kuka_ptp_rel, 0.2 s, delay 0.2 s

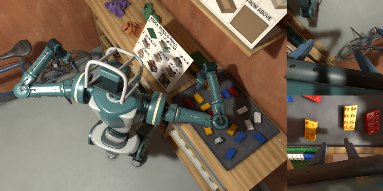R joints 97 90 -84 116 96 -102 -37, 339 -424 76, 1 1 -100, -90 44 0, 46. L joints 89 116 -62 135 110 -108 23, 200 424 118, 0 0 -100, 0 100 0, 110. Torso joints 258. Base. Camera -392 -274 1320, 40 13 -91, 29 -96 0

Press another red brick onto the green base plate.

R: PTP_REL {A1 3.57, A2 5.97, A3 -1.28, A4 7.99, A5 2.36, A6 -1.09, A7 0.22}
L: PTP_REL {A1 0.27, A2 -0.04, A3 -0.39, A4 0.05, A5 -0.18, A6 0.02, A7 0.03}
SET_torso({t1 0.8})
